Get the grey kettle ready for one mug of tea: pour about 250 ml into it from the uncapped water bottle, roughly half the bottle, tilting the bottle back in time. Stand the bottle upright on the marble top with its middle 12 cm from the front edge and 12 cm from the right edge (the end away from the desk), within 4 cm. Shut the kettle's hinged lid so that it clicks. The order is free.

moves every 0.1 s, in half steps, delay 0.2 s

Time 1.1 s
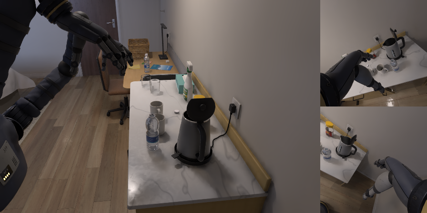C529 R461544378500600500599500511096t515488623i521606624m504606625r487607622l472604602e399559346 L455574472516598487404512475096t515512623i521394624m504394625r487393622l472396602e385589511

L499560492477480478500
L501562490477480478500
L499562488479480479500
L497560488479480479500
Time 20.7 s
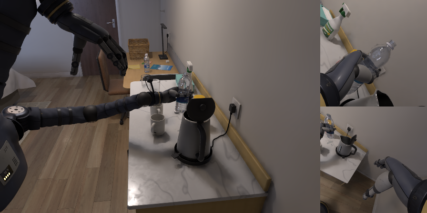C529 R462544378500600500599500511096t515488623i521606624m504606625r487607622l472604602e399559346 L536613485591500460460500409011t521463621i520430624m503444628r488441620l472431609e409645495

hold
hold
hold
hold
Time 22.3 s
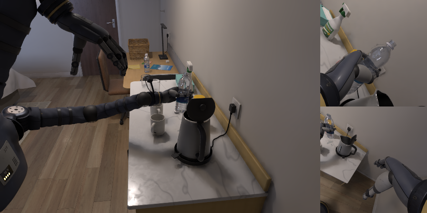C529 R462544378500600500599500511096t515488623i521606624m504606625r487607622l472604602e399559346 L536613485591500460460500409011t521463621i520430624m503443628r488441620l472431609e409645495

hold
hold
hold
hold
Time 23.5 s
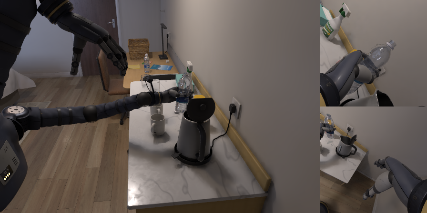C529 R462544378500600500599500511096t515488623i521606624m504606625r487607622l472604602e399559346 L536613485591500460460500409011t521463621i520430624m503443628r488441620l472431609e409645495

hold
Lt500466483
Lt499469486i501503500m503521491r500501500
Lt499471487i501502500m503520491
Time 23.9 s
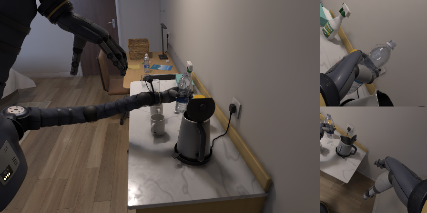C529 R462544378500600500599500511096t515488623i521606624m504606625r487607622l472604602e399559346 L536613485591500460460500409011t521463621i520430624m503443628r488441620l472431609e409645495

Lt498472488i501501500m503520492
Lt498472489m504519492l500502500
Lt498473489i501502500
Lt499473489i501502500
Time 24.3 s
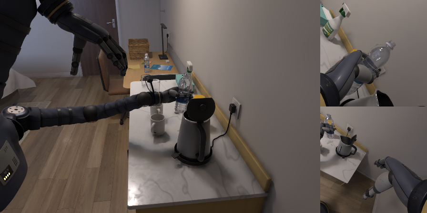C529 R462544378500600500599500511096t515488623i521606624m504606625r487607622l472604602e399559346 L536613485591500460460500409012t521463622i520428624m501444628r487441620l473432609e409645495

Lt499473489i501502500l500502500
hold
Lt499474490m505518493
Ll501502500
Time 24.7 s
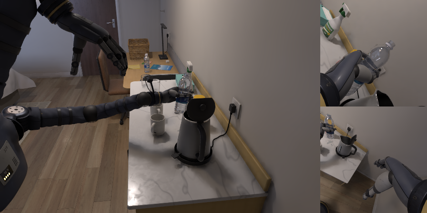C529 R462544378500600500599500511096t515488623i521606624m504606625r487607622l472604602e399559346 L536613485591500460460500409013t520464622i520427624m500444628r487441620l472433609e409645495

hold
hold
hold
hold
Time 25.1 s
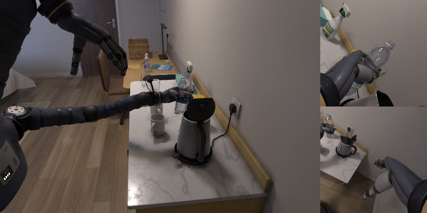C529 R462544378500600500599500511096t515488623i521606624m504606625r487607622l472604602e399559346 L536613485591500460460500409014t520464623i520427624m500443628r487441620l472433609e409645495

hold
hold
hold
hold
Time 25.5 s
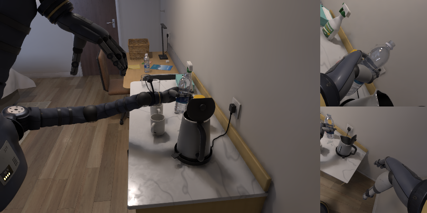C529 R462544378500600500599500511096t515488623i521606624m504606625r487607622l472604602e399559346 L536613485591500460460500409014t520464623i520427624m500443628r487441620l472433609e409645495

hold
hold
hold
hold
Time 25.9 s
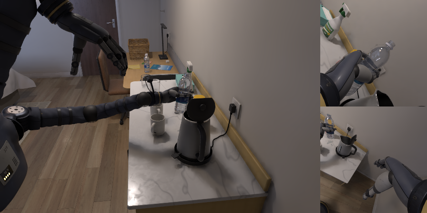C529 R462544378500600500599500511096t515488623i521606624m504606625r487607622l472604602e399559346 L536613485591500460460500409014t520464623i520427624m500443628r487441620l472433609e409645495

hold
hold
hold
hold
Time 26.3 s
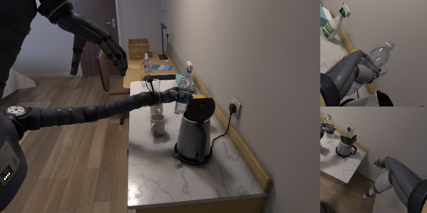C529 R462544378500600500599500511096t515488623i521606624m504606625r487607622l472604602e399559346 L536613485591500460460500409014t520464623i520427624m500443628r487441620l472433609e409645495

hold
hold
hold
hold
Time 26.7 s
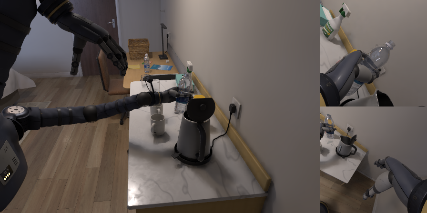C529 R462544378500600500599500511096t515488623i521606624m504606625r487607622l472604602e399559346 L536613485591500460460500409014t520464623i520427624m500443628r487441620l472433609e409645495

hold
hold
hold
hold
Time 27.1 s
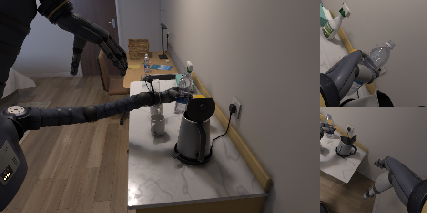C529 R462544378500600500599500511096t515488623i521606624m504606625r487607622l472604602e399559346 L536613485591500460460500409014t520464623i520427624m500443628r487441620l472433609e409645495

hold
hold
hold
hold
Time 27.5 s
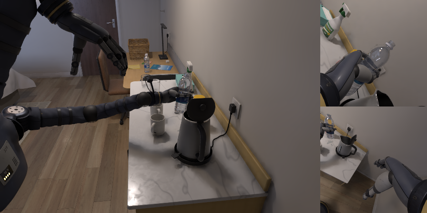C529 R462544378500600500599500511096t515488623i521606624m504606625r487607622l472604602e399559346 L536613485591500460460500409014t520464623i520427624m500443628r487441620l472433609e409645495

hold
hold
hold
hold
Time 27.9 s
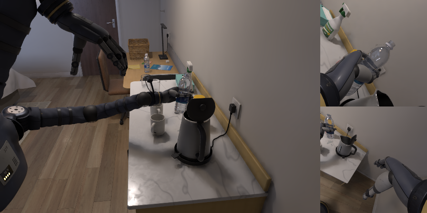C529 R462544378500600500599500511096t515488623i521606624m504606625r487607622l472604602e399559346 L536613485591500460460500409014t520464623i520427624m500443628r487441620l472433609e409645495

hold
hold
L498496496506500496500
L498494494513500491500
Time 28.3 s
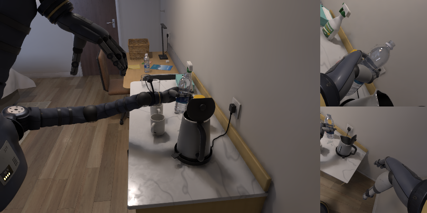C529 R462544378500600500599500511096t515488623i521606624m504606625r487607622l472604602e399559346 L536613485591500460460500409014t520464623i520427624m500443628r487441620l472433609e409645495

L499496492513500489500
L498496494513500489500
L498496494515500489500
L496494494515500489500
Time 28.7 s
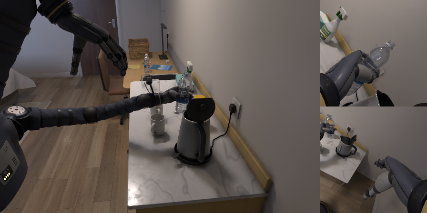C529 R462544378500600500599500511096t515488623i521606624m504606625r487607622l472604602e399559346 L536613485591497460460508409014t520464623i520427624m500443628r487441620l472433609e409647494

L496496494513500489500
L498496494513500489500
L501496492514500495500
L501494492516500501500
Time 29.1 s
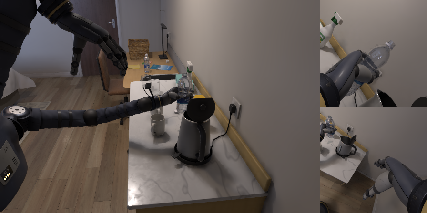C529 R462544378500600500599500511096t515488623i521606624m504606625r487607622l472604602e399559346 L536612484591493459461521410014t520464623i520427624m500443628r487441620l472433609e409650492

L501486488522500505500
L503484482531500510500e498458522
L506482470543500513500e500442524
L506482466551500516500
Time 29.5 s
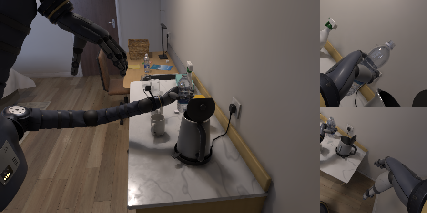C529 R462544378500600500599500511096t515488623i521606624m504606625r487607622l472604602e399559346 L536612482591498458461533414014t520464623i520427624m500443628r487441620l472433609e410649492

L504484470557500518500
L503490482561500518500
L498500500565500518500
L493510516567500521500e482424527
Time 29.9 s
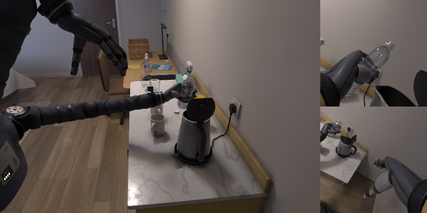C529 R462544378500600500599500511096t515488623i521606624m504606625r487607622l472604602e399559346 L538610476590519461457554427014t520464623i520427624m500444628r487441620l472433609e410637496

L490516525565500520500e480426525
L488516527561502518500e481432519
L491508521557502518500e485434507
L493498516555500516500e490432495
